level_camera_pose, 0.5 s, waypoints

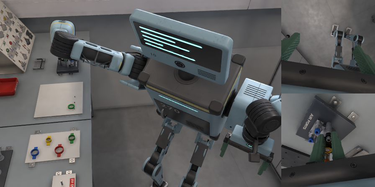R -394 866 1267, -13 98 16, -55 6 -83, 14. L 340 707 484, 0 100 0, -85 0 53, 110. Base. Camera 951, 2 66 75, 100 -3 0
R402716567487598516445506417014 L585677371500600500415500553110 B500500500

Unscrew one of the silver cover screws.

R401717566487598517403491476000
